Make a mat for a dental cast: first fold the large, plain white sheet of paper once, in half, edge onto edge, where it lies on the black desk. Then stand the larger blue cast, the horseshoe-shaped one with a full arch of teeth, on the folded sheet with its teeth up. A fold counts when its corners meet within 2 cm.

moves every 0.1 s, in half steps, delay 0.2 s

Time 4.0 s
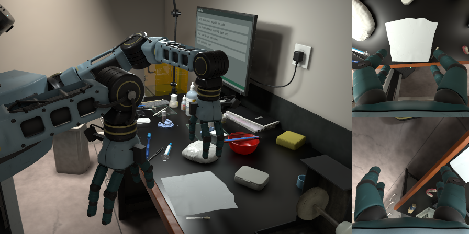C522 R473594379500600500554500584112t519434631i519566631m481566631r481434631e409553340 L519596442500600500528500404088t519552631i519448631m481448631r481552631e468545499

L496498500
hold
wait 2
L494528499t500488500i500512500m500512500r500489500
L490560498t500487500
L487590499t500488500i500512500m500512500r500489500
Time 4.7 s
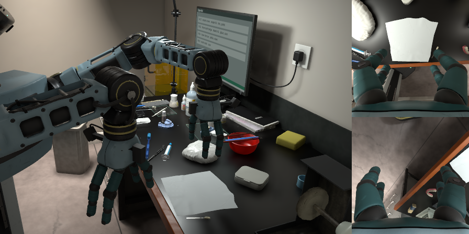C522 R473594379500600500554500584112t519434631i519566631m481566631r481434631e409553340 L519597442500600500528500404083t519550631i519450631m481450631r481550632e468545499

L485608500498500499500t500495500i500504500m500504500r500496500e515538516
L483612499i500503500m500503500r500496500e516540514
L483608499t500497500i500504500m500504500r500497500e515540511
L486590498t500492499i500513499m500513499r500488499
L489572500t500501500i500501500m500501500r500498500
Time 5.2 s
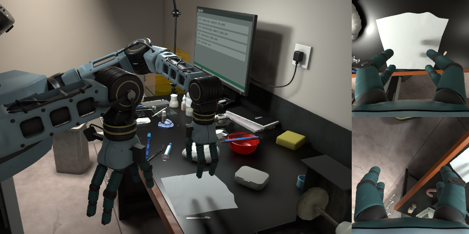C522 R473594379500600500554500584112t519434631i519566631m481566631r481434631e409553340 L517615441500600500529500404062t519538631i519460631m481460631r481540632e470550501

L492556499t500503500
L496546500r500504500
L496542500
L497538501
L498526499
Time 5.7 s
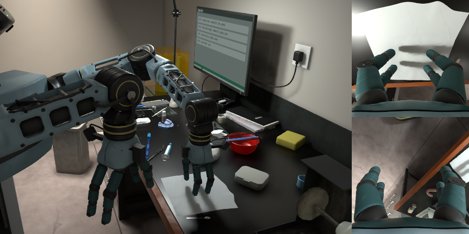C522 R473594379500600500554500584112t519434631i519566631m481566631r481434631e409553340 L516629441500600500529500404059t519538631i519463631m481463631r481538631e472555502

L498514499
hold
hold
L497506501
L497504501t500494500i500506500m500506500r500494500
L497502501t500498500i500502500m500502500r500498500
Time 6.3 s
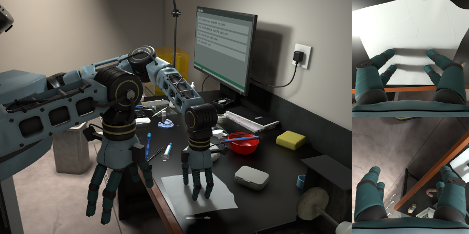C522 R473594379500600500554500584112t519434631i519566631m481566631r481434631e409553340 L515632441500600500529500404060t519538631i519462631m481462631r481538631e473556501

Lt500495500i500508500m500508500r500492500
Lt500495499i500508499m500508499r500492499
Lm500508499
Lt500495500i500508499m500507499r500493499
Lt500496500i500507499m500506499r500494499
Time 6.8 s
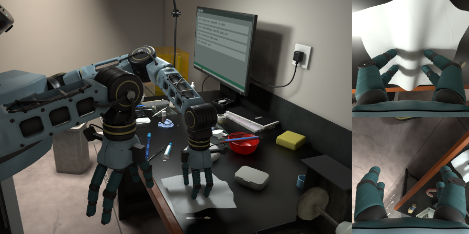C522 R473594379500600500554500584112t519434631i519566631m481566631r481434631e409553340 L515632441500600500529500404049t519532630i519467631m481468631r481532631e473556501

Lt500496500i500506500m500506500r500494500
Lt500496500i500506500m500505500r500495500
Lt500495500i500505500m500504500r500496500
L500502500i500505500m500504500r500496500
Lt500496500i500505500m500504500r500496500
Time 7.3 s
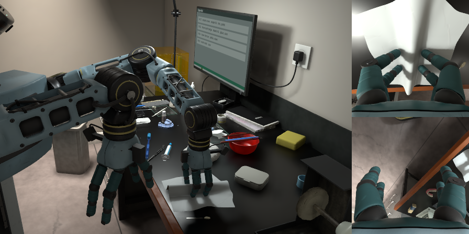C522 R473594379500600500554500584112t519434631i519566631m481566631r481434631e409553340 L515632441500600500528500404037t519527630i519475630m481476630r481524630e473556502

hold
Lt500497500i500502500
hold
L497500501t500497500i500503500m500503500r500497500
L497494501t500496500i500504500
L497486501i500504499m500504499r500497499
L498478499t500496499i500504499m500504499r500497499
